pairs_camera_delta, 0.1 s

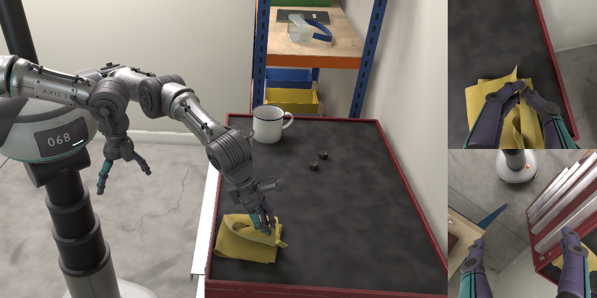R -193 58 756, -1 82 57, 76 -37 54, 83, tips 0 -50 96, 8 49 97, -8 49 97. L 83 150 740, 44 85 30, -38 48 -79, 0, tips 0 3 98, 8 -3 98, -8 -2 98. Camera 1573, 1 -82 -57

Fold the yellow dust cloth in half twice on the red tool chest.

L: position x=+1 y=+0 z=+2 rotation rx=+0.0 ry=-0.7 rz=+0.1 thumb thumb_x=+0 thumb_y=-12 thumb_z=-6 index index_x=+0 index_y=+9 index_z=-4 middle middle_x=+0 middle_y=+10 middle_z=-5
